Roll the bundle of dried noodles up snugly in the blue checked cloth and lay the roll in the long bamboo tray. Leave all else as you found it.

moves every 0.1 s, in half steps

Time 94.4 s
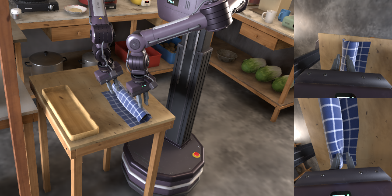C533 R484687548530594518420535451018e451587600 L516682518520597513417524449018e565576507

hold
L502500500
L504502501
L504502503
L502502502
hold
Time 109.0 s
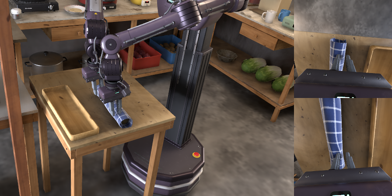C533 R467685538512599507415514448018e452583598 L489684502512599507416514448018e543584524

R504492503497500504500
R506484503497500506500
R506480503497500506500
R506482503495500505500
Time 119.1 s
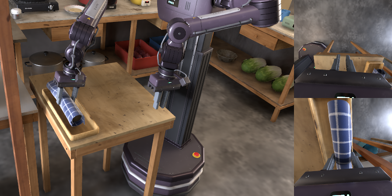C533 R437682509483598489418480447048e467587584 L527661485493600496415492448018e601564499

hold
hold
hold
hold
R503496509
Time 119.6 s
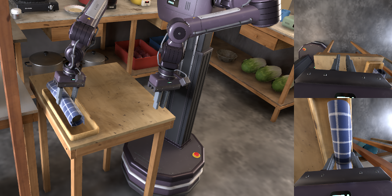C533 R437682508483598489418480447048e467587584 L527661485493600496415492448018e601564499

hold
R503494509
hold
hold
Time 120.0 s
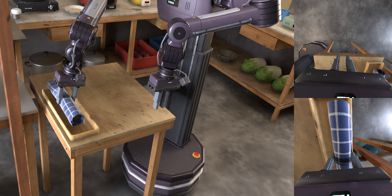C533 R437682509483598489418480447048e466586584 L527661485493600496415492448018e601564499

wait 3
R501500506
R501502504
R499504504
R499506504
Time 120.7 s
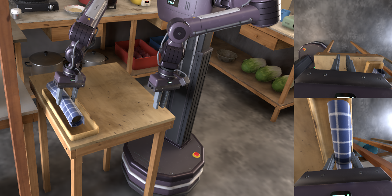C533 R437683509483598489418480447048e468587583 L527661485493600496415492448018e601564499

R501510506500500498500
R503512507
R503512507e522516488
R503510509
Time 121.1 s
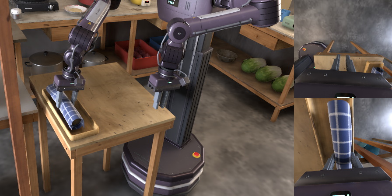C533 R436687508484598490417481447048e471590582 L527661485493600496415492448018e601564499

R507508509
R510508512
R512506514
R512504514
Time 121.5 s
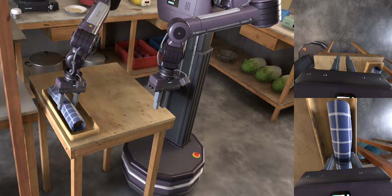C533 R438689509484598490418481447048e470591583 L527661485493600496415491448018e601565499

R508500512
R507498509
hold
hold
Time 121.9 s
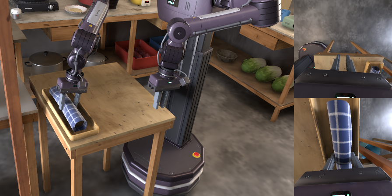C533 R439690510484598489417481447048e468591584 L527661485493600496415492448018e601565499

hold
hold
R503498507
R503500507
hold
R501496506
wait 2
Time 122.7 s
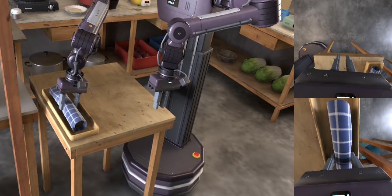C533 R439690510484598490417481447048e468591584 L527661485493600496415492448018e601565499

hold
hold
hold
R501498506500500500516
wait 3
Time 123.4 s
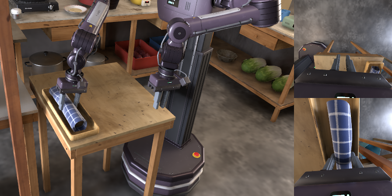C533 R439690510484598490417481447055e469591583 L527661485493600496415491448018e601565499

hold
hold
hold
hold
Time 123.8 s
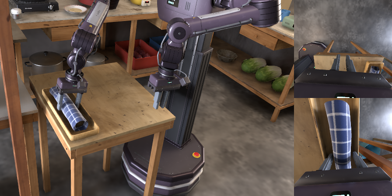C533 R439690510484598490418481447064e469591583 L527661485493600496415492448018e601565499

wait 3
R503492507
R503488507
R503482509
R505476509
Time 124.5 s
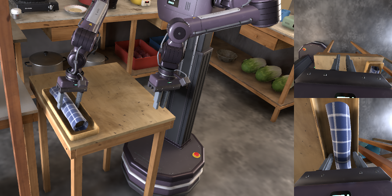C533 R439688510484598490417481447064e467589584 L527661485493600496415492448018e601565499

R505470509
R507466509
R508460510
R508456510
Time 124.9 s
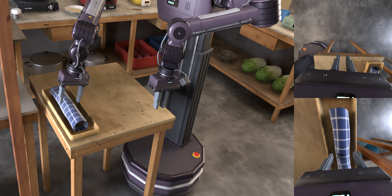C533 R440681511484598490418481447064e462584587 L527661485493600496415492448018e601565499

R508454510
R508456510
R505472507
hold
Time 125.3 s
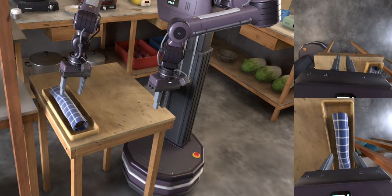C533 R442673512484598489418481447064e459579590 L527661485493600496415491448018e601565499

R501498504
hold
R501498504500500500540 L502498502500500500540
R506494511500500500540 L503496505500500500540
R510488522500502498540 L505494505500500498540
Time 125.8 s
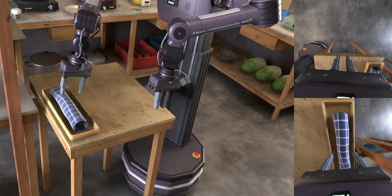C533 R442672513484598490418481447064e458579590 L528661485493600496415492448018e601565499

R517482533500502498540 L507490505500500498540
R523478543500500498532 L509488508500500498540
R532470552503500496500 L513488508503500496540
R536466561503502494500e471478538 L517486509503500496540e494498501
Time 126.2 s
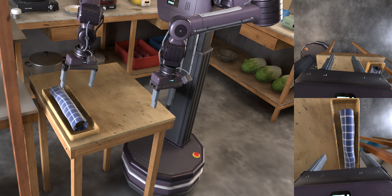C533 R447667521486599491417483447110e451576598 L530659486495600497415494448058e602564499

R540464564503502494500 L517484507501500496540
R540464564503500494500e477472539 L517484507501500496538
R538464563503500494500e484460532 L517484509503500496500
R538464563505502495500e489452530 L519484509503500496500
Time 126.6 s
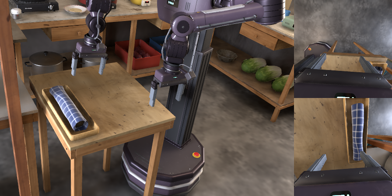C533 R455660535489599492416487448110e445568608 L533655488498600499415497448110e604562500

R535468557e494454525 L515486509503500496500
R528474548503500496500e496460522 L513490506
R520480536503500496500e499470516 L509492506500500498500
R514486527503500496500 L507494505500500498500e493490503
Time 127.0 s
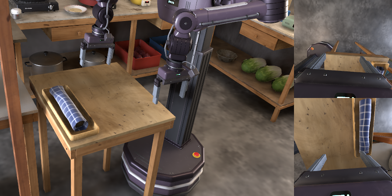C533 R461654545491599494415490448110e444559614 L536653489499600500415499448110e606561500

R509492516e502490502
hold
L502500502
hold
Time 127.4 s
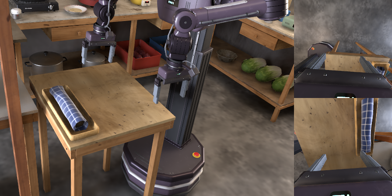C533 R463653546492600495415491448110e444558615 L536653489500600500415500448110e606559500

hold
hold
R500500502
R500500500
hold
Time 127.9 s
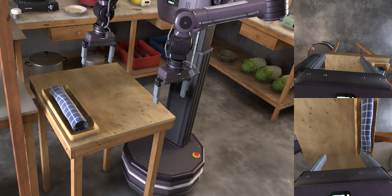C533 R462653546492600495415491448110e444558614 L537653489500600500415500448110e606559500

hold
hold
L501496504
hold
L500498502
